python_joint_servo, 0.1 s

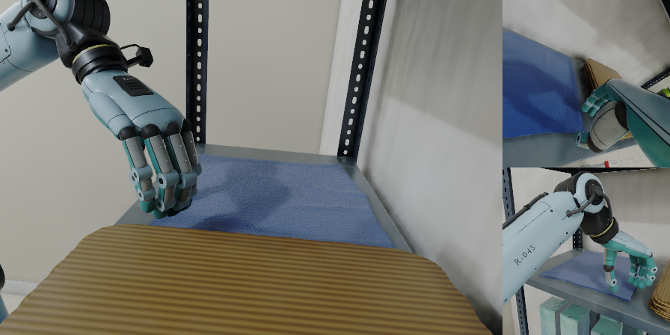R joints 5 -15 -9 85 -16 80 21, 614 -74 1346, 8 -4 -100, 87 -48 9, 44, tips 18 24 148, 25 86 149, 5 87 149, -15 88 145, -33 90 130. Camera 754 -474 1542, -6 94 -34, 99 8 7
arm.servo_j([0.095, -0.263, -0.163, 1.487, -0.272, 1.394, 0.365])
arm.gripper.move(0.044)
arm.move_thumb(0.018, 0.024, 0.148)
arm.move_index(0.025, 0.086, 0.149)
arm.move_middle(0.005, 0.087, 0.149)
arm.move_ring(-0.015, 0.088, 0.145)
arm.move_little(-0.033, 0.090, 0.130)

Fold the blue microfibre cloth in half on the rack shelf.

arm.servo_j([0.082, -0.225, -0.153, 1.465, -0.285, 1.457, 0.416])
arm.move_index(0.025, 0.087, 0.149)
arm.move_ring(-0.015, 0.087, 0.145)
